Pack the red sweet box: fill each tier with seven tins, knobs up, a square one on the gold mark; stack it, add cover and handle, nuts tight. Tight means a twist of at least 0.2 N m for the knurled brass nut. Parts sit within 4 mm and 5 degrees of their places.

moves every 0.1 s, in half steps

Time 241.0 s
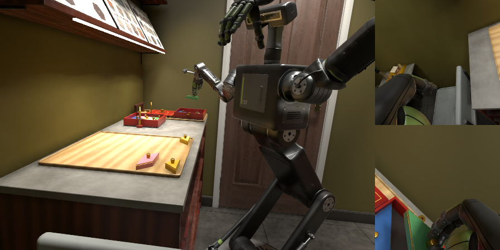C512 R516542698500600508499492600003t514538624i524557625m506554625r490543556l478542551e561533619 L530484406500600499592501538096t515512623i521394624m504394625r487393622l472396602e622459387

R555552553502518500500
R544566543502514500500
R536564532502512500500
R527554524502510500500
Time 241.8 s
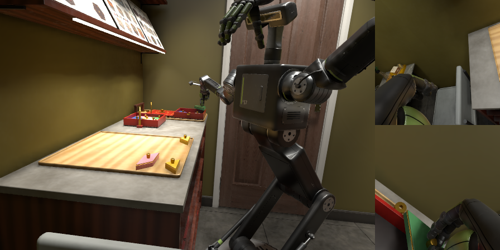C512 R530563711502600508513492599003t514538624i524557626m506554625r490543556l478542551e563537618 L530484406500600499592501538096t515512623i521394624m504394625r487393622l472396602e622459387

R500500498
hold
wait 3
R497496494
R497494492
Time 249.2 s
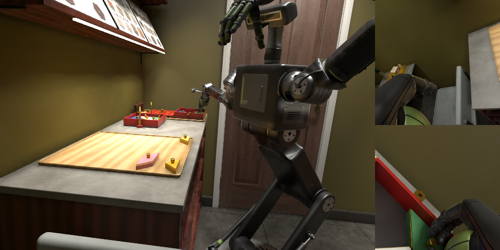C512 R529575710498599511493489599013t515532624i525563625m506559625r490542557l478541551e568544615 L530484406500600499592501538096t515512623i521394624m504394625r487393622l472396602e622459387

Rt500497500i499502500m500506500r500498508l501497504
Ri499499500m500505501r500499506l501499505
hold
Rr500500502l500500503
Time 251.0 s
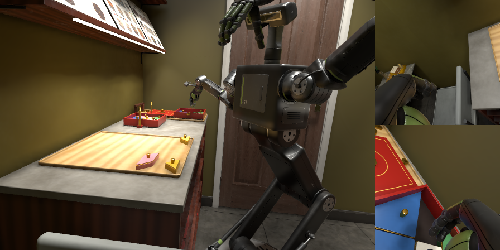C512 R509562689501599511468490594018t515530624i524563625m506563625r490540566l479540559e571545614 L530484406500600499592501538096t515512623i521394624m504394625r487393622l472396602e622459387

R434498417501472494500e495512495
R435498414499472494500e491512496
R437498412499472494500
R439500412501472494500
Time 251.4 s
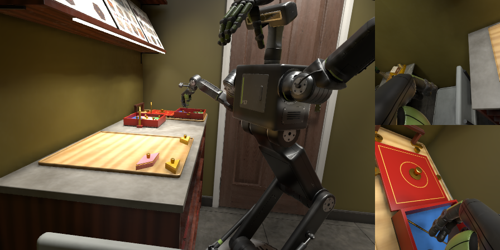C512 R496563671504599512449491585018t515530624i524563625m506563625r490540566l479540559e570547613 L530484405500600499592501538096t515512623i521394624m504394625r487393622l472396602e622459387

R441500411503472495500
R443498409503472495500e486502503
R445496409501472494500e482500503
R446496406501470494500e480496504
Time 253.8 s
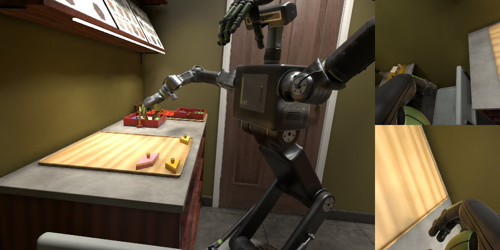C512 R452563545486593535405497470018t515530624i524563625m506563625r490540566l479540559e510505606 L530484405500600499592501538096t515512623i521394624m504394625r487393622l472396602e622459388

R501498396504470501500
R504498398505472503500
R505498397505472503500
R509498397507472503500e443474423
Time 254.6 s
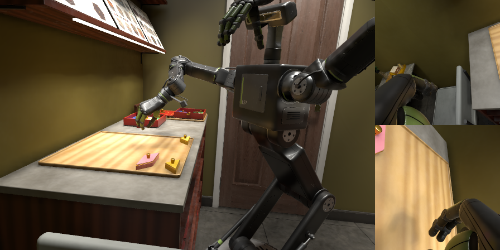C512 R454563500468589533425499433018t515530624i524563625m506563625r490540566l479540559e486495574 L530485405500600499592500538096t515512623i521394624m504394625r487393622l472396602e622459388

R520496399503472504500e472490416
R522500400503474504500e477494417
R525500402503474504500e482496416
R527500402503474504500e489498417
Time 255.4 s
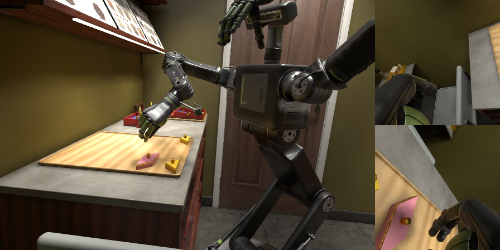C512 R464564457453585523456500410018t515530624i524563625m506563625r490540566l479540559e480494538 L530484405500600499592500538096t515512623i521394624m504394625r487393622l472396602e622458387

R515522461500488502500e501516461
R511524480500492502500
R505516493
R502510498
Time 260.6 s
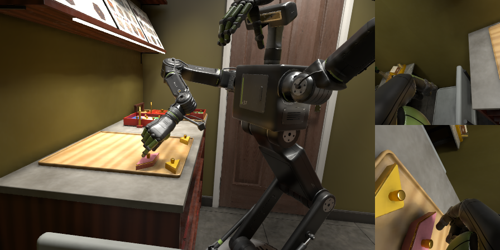C512 R467575451450584521462500408032t515514624i515578625m506544574r490540566l479540559e479501531 L530484405500600499592500538096t515512623i521394624m504394625r487393622l472396602e622459388

R500514502t500511500i500488500
R500508502t500509500i500495500
R502504502t500508500i500495500
Rt501500500
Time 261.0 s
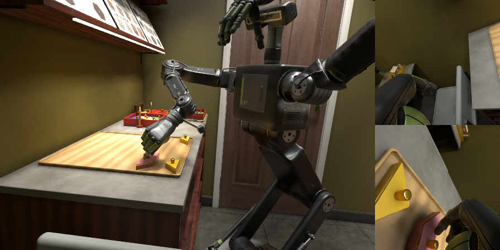C512 R467578451450584521462500408017t515525624i515570625m506544574r490540566l479540559e479503531 L530484405500600499592500538096t515512623i521394624m504394625r487393622l472396602e622459388

Rt501504499i501490499m500500498r500500499l500500499
Rt500501500i500498500m499500500r500499500l500499500
Rt500508499i501494499m500500499r500500499l500500499
Rt500501500i500499500m500500501r500500501l501500501
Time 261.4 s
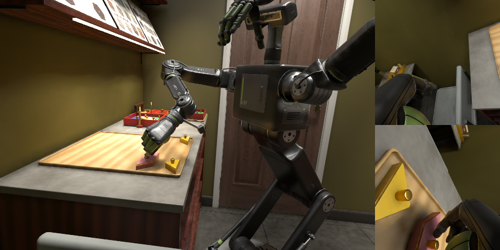C512 R467577451450584521462500408010t515528624i516564625m506543573r490540565l478539559e479503531 L530484405500600499592500538096t515512623i521394624m504394625r487393622l472396602e622459388

Rt500503500i500497500
Rt500502501i500498501
Ri500497500
Rt500504500i500496500
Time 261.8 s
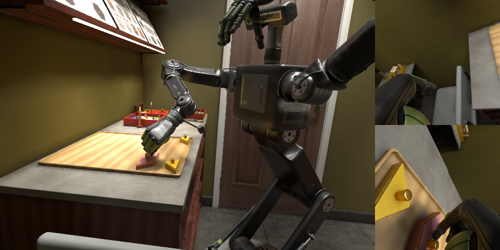C512 R467577451450584521462500408007t515531625i516561625m506543574r490540566l479539560e479503531 L530484405500600499592500538096t515512623i521394624m504394625r487393622l472396602e622459388

Rt500506500i500495500
hold
Rt500503500i500499500
Rt500504498i501495498r500500499
Rt501509496i502490496m500500497r500500497l500500498
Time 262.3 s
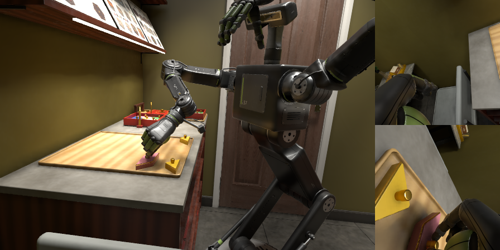C512 R467577451450584521462500408003t515534625i516559626m506544574r490540566l479539560e479503531 L530484405500600499592500538096t515512623i521394624m504394625r487393622l472396602e622459388

Rt501513495i502487495
Rm500500497r500500497l500500497
Rm500500497r500500497
Rm500500497r500500497l501500498
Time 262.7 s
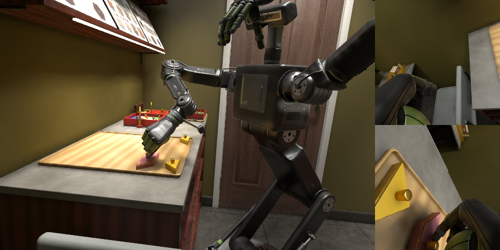C512 R467577451450584521462500408001t515534624i516557625m506544569r490540562l479539556e479503531 L530484405500600499592500538096t515512623i521394624m504394625r487393622l472396602e622459388

Rm500500497r500500497l501501498
hold
Rm500500497r500501497l500500498
hold
Rm500500497r500501497l500500498
hold
Rm500500497l500501498
R501496504
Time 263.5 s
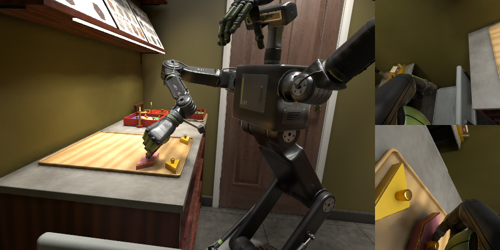C512 R467577451450584521462500408001t515534624i516557625m506544564r490541557l479540552e479503531 L530484405500600499592500538096t515512623i521394624m504394625r487393622l472396602e622459388

R501484504m500501498r499501499l500501499
R501470504e503478504
R499454504e503466508
R498442511500502500500e505462515
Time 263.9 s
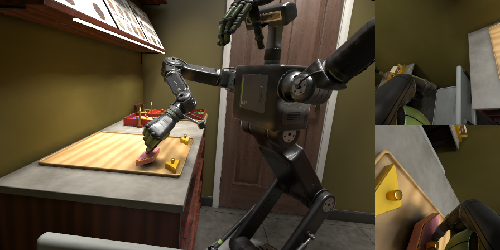C512 R467574451450584521462500408002t515534624i516557625m507545562r490542556l478541551e480499532 L530485405500600499592500538096t515512623i521394624m504394625r487393622l472396602e622459388

R489434530498504500500e505458536
R481434552500508500500
R476430567500510500500
R475434574500512500500
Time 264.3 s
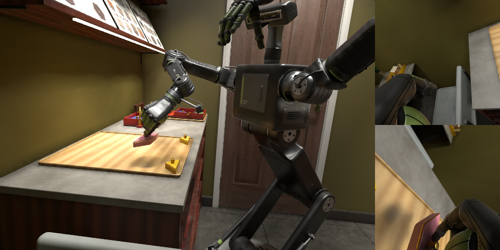C512 R463560459451584522458499409002t515534624i516557625m507545562r490542556l478541551e481490543 L530484405500600499592500538096t515512623i521394624m504394625r487393622l472396602e622458388

R473432576500512500500
R473434576500514500500e522466573
R474440580500514500500e526470575
R477448586502514500500
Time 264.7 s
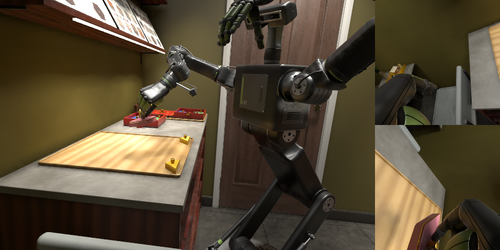C512 R457545477453584527449499414002t515535624i516557625m507545562r490542556l478541551e485484560 L530485405500600499592500538096t515512623i521394624m504394625r487393622l472396602e622459388

R474466592502516500500
R471484597500516500500
R472496601500516500500e529516580
R476498600500516500500e535516577
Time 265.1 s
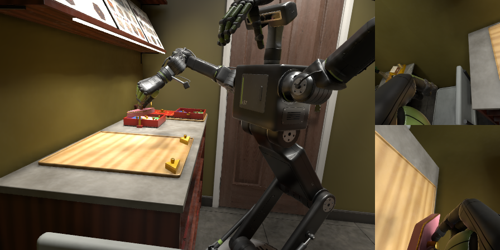C512 R451540498457584532439499420002t515535624i516557625m507545562r490542556l478541551e491485578 L530484405500600499592500538096t515512623i521394624m504394625r487393622l472396602e622459387

R480500599500518500500
R482500599502518500500
R484498601502518500500
R486498600500518500500
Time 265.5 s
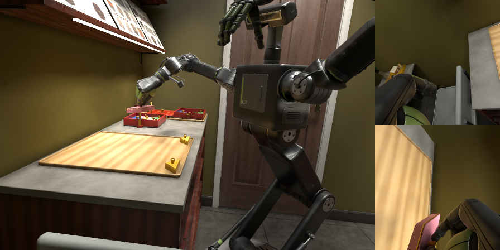C512 R447541519462584538430500429001t515535624i516557625m507545562r490542556l478541551e500492594 L530484405500600499592500538096t515512623i521394624m504394625r487393622l472396602e622459387

R486498602500518500500
R488498602502518500500e553534557
R490498601502518500500e555536553
R494496601500516500500t502512496r500501499e553544545
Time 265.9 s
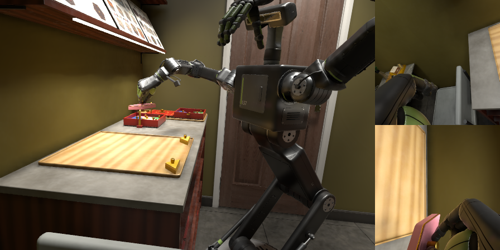C512 R444541542467584542421500439001t515535624i516557625m507545562r490542556l478541551e511500606 L530484405500600499592500538096t515512623i521394624m504394625r487393622l472396602e622459388

R496498600500518502500
R498500600502518502500
R500500600502518500500
R504496599500518500500
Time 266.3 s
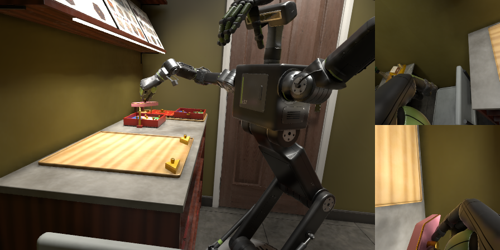C512 R444541564472584546414499450001t516535624i516557625m507545562r490543556l478541551e523511614 L530484405500600499592500538096t515512623i521394624m504394625r487393622l472396602e622458387

R506496599500518500500
R508496600502518500500e545548514
R512498599502518500500
R514498597500518500500
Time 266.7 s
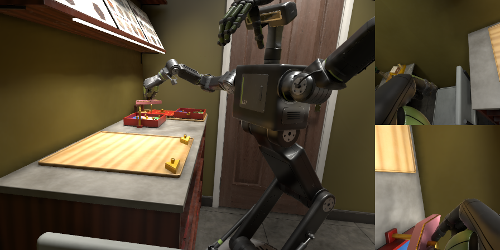C512 R446541586479584549408499462001t516535624i516557625m507545562r490543556l478541551e534521618 L530484405500600499592501538096t515512623i521394624m504394625r487393622l472396602e622459387

R516498597500518500500
R518498596500518500500
R520496598502518500500e533532502
R522496600502518500500e530532499
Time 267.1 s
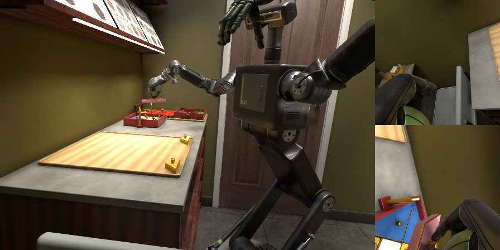C512 R450541608486585551403500474001t516535624i516557625m507545562r490543556l478541551e542528619 L530484405500600499592501538096t515512623i521394624m504394625r487393622l472396602e622459388

R524496599502518500500e528526499
R526498597500518500500e526520499
R528500595500518500500e524520500
R530496594502518500500e522516498
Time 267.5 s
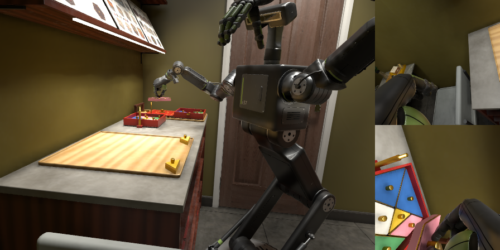C512 R455541630493585552401500487001t516535624i516557625m507545562r490543556l478541551e548533619 L530484405500600499592501538096t515512623i521394624m504394625r487393622l472396602e622459388

R533496593502518500500e520512498
R535496591502518500500e518510499
R539498590502518500500e516508499
R539496590502518500500e514506499
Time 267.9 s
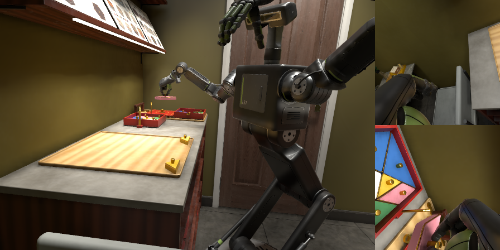C512 R463541650500585553400500500001t516535624i516557625m507545562r490543556l478541551e552535618 L530484406500600499592501538096t515512623i521394624m504394625r487393622l472396602e622459388

R543498590500518500500e512504500
R545498589502516500500e508502499
R547498589502516500500e506500499
R547498587502518500500
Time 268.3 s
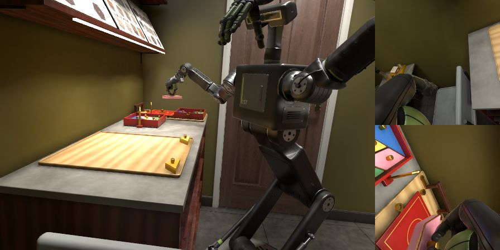C512 R473541670507585553401500513001t516535624i516557625m507545562r490543556l478541551e553536618 L530484406500600499592501538096t515512623i521394624m504394625r487393622l472396602e622458387

R548500587502518500500
R550496584502516500500
R554496582500516500500
R553498580502516500500e491488504
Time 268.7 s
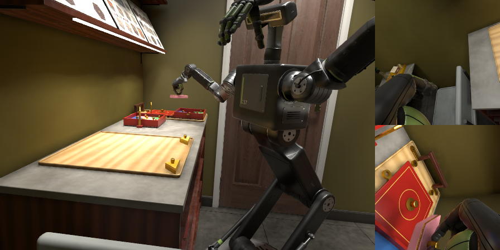C512 R485542689514585551403500525001t516535624i516557625m507545562r490543556l478541551e554533619 L530484406500600499592501538096t515512623i521394624m504394625r487393622l472396602e622459387

R553506580502516500500e488488502
R551518578502516500500e488486502
R547540567502514500500
R540562552502510500500
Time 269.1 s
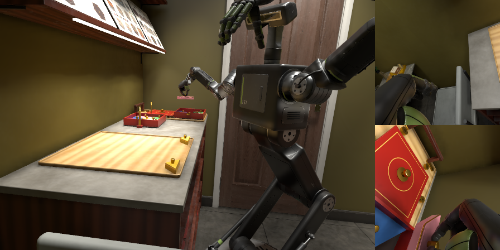C512 R495545705519585549406500535001t516535624i516557625m507545562r490543556l478541551e551531620 L530484406500600499592501538096t515512623i521394624m504394625r487393622l472396602e622459387

R534566541502508500500
R526558532502508500500
R518546523
R513536514502502500500
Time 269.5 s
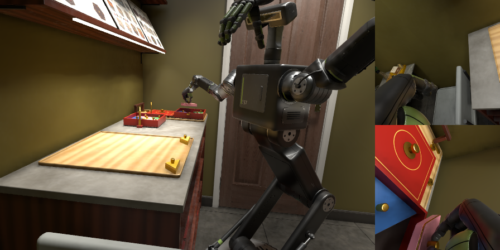C512 R503559714522585548409501541001t516535624i516557625m507545562r490543556l478541551e551532619 L530484406500600499592501538096t515512623i521394624m504394625r487393622l472396602e622459387

R507524507502502500500
R502514502
hold
hold
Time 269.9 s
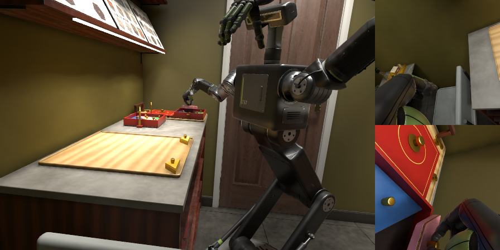C512 R504565716523584549409500542001t516535624i516557625m507545562r490543556l478541551e551533619 L530484406500600499592501538096t515512623i521394624m504394625r487393622l472396602e622459387

hold
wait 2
R499496494
R499496492
hold
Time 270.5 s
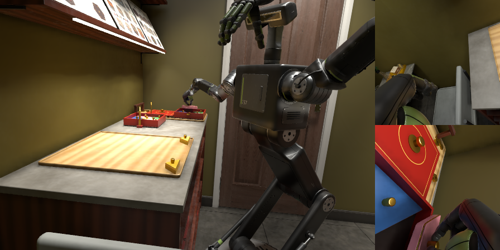C512 R504565715523584549409500542001t516535624i516557625m507545562r490543556l478541551e552533619 L530484406500600499592501538096t515512623i521394624m504394625r487393622l472396602e622459387

hold
R497496496
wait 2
R499496496500498502500t501511497
R499496494501494504500
